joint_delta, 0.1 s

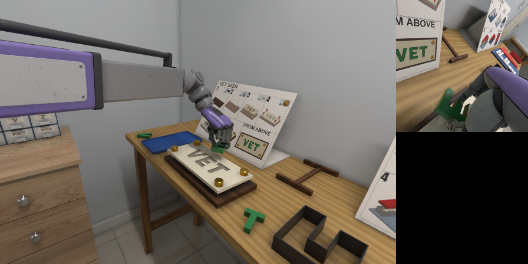R joints -20 84 239 -37 -85 95, 775 149 100, 1 1 -100, 33 -94 0, 14, tips 15 22 122, 15 69 123, 7 33 70, -8 29 64, -17 31 57. Torso joints 700. Base. Camera 306 -305 391, 59 73 -36, 78 -62 2

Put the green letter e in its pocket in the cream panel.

R485499499523387647486t501516496i502485497m500500500r500500499l500500501 B500500500
